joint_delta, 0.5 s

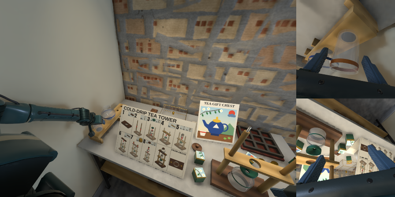R joints 102 77 -119 137 -109 49 -164, 360 -208 253, 31 35 -88, -76 65 0, 98. L joints 82 82 -122 90 42 -33 80, 437 589 123, 47 33 -82, -58 82 0, 78. Torso joints 488. Base. Head 27 33. Camera 108 41 676, 74 38 -55, 46 -89 0

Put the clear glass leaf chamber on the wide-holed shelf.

L500499500499502500498462 B500500500
